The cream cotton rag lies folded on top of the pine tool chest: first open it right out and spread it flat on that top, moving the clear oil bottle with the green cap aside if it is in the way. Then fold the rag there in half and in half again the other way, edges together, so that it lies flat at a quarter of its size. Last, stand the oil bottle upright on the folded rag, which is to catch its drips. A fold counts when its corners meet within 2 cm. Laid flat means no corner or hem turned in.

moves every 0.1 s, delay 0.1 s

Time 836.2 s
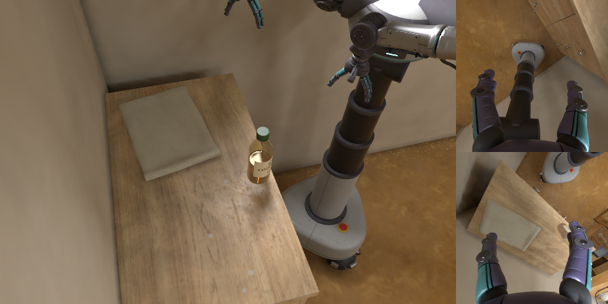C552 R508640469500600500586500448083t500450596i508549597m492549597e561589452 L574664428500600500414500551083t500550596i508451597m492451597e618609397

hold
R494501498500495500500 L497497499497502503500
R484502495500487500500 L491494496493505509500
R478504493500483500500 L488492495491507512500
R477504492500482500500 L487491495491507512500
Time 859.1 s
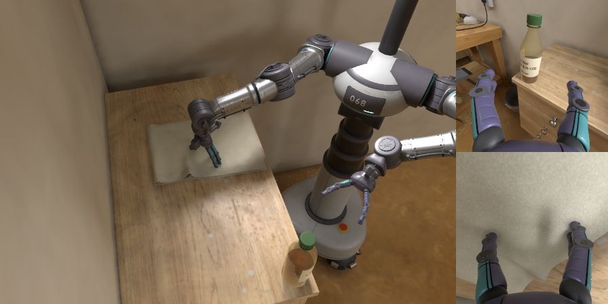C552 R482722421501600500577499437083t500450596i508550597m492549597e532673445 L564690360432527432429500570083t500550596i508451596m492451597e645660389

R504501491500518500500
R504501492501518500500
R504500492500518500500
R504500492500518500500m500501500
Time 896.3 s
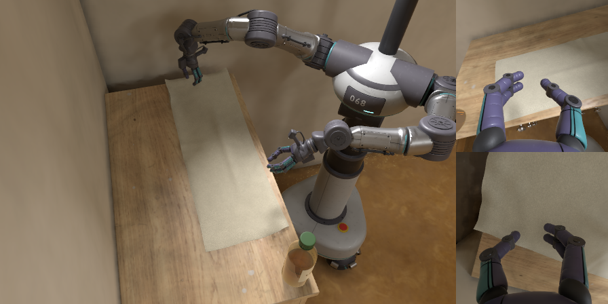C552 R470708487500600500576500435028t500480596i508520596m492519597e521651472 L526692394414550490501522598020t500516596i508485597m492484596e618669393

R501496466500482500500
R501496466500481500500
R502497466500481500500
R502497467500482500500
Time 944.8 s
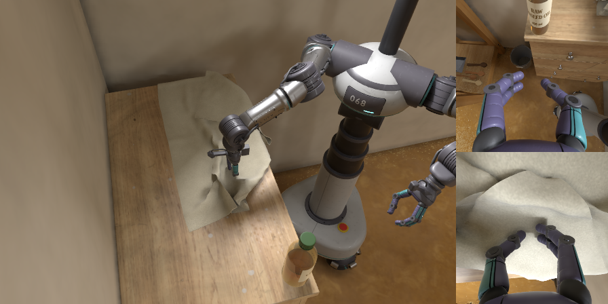C552 R502723409500600502479498598011t500487596i508509597m492510597e548666438 L591686352443576469470515594020t500516596i508485597m492484597e663664390

Rt500506500i500493499m500494500
Rt500506500i500492499m500494500
Rt500506500i500492499m500494500
Rt500506499i500493499m500494499
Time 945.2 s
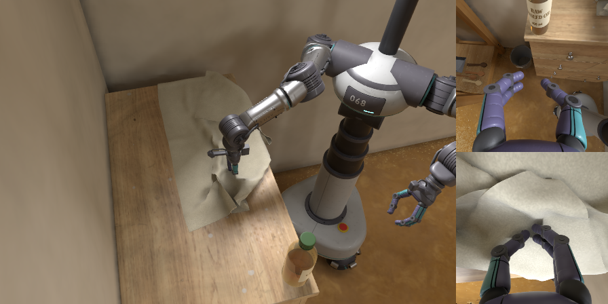C552 R502723409500600503479498598000t500493597i508504598m492504597e548666438 L591686352443576469470515594020t500516596i508485597m492484597e663664390

Rt500507499m500494499
Rt500506499
Rt500512493i500490494m500490495
Rt500522484i500481488m500482488
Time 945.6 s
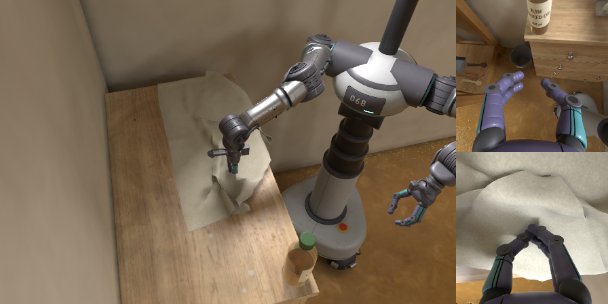C552 R502722409500600502479498598000t500497597i508500598m492500598e548666438 L591686352443576469470515594020t500516596i508485597m492484597e663664390

Rt500527475i500476482m500476482
Rt500523478i500480484
Rt500513487i500488490m500488490
Rt500505497i500493495m500494495
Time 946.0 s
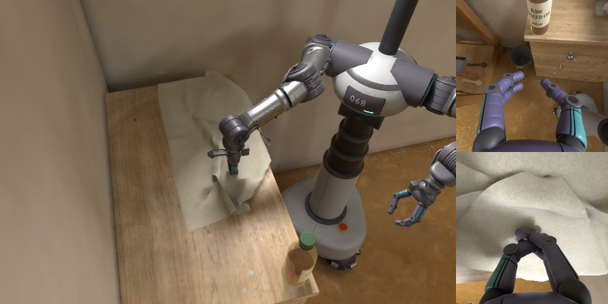C552 R502723409500600503479498598000t500515584i508485588m492486588e548666438 L590686352443576469470515594020t500516596i508485597m492484597e663664390

Rt500503500i500494497m500495497
Rt500481514i500516508m500516509
hold
hold
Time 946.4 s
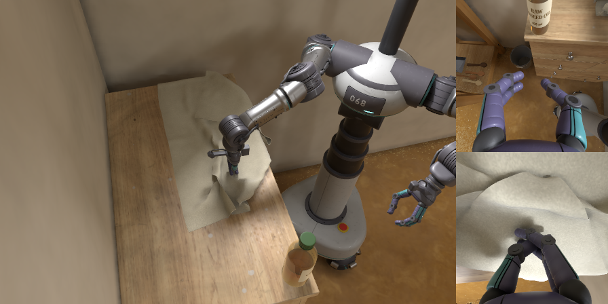C552 R502723409500600503479498598000t500517584i508488591m492488590e548666438 L590686352443576469470515594020t500516596i508485597m492484597e663664390

Rt500506497i500489493m500489493
Rt500515488i500482488m500482487
Rt500514487
R501498500i500487490m500487490
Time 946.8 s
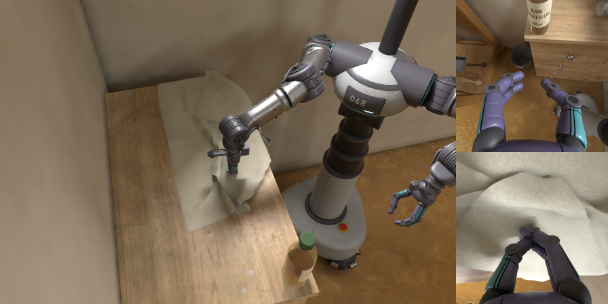C552 R502723409500600503479498598000t500512589i508490592m492490592e548666438 L590686352443576469470515594020t500516596i508485597m492484597e663664390

R505492500t500509491i500490492m500490492
R509486500t500508493i500492493
R512483499t500483510i500516507m500516507
R512484499t500482509
